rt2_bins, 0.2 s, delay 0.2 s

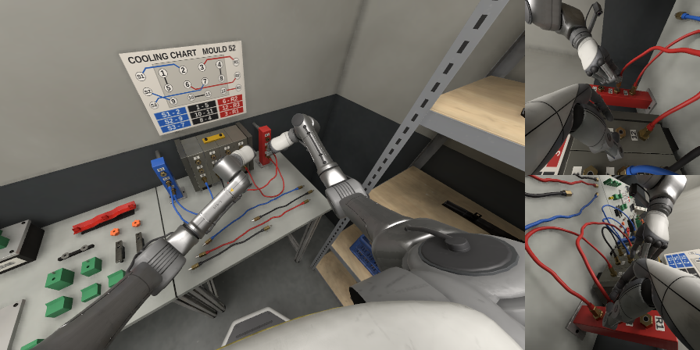R 781 -299 137, 57 9 -81, -15 99 0, 0, tips 18 39 122, 19 60 124, 7 48 69, -11 46 62. L 765 -144 158, 74 5 -67, -29 92 -25, 11, tips 17 -31 122, 18 -71 123, 7 -47 80, -11 -44 71. Base. Camera 133 -28 713, 65 -22 -73, -32 -95 0

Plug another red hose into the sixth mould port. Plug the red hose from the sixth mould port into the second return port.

0 130 128 129 128 128 128 255 128 128 128 128 128 128 128 128 128 128 128 128 128 128 128 128 128 128 228 128 128 128 128 128 128 128 128 128 128 128 128 128 128 128
